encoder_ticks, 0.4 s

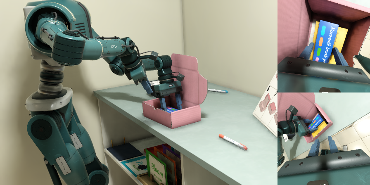R joints 70 71 -88 136 62 -51 70, 380 -169 982, 37 41 -83, 9 -91 -41, 30. L joints 38 7 -53 81 36 -86 -10, 477 -13 835, 13 -21 -97, -87 -50 -1, 66. Torso joints 463. Base. Camera 377 -1607 1338, -2 97 -25, 100 0 -8
2848,2859,1046,3590,2750,1466,2840,30,2483,2130,1450,2968,2458,1070,1936,66,463,0,0,2048

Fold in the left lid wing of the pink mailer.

2848,2859,1046,3590,2750,1466,2840,30,2501,2133,1462,3026,2472,1007,1963,66,463,0,0,2048
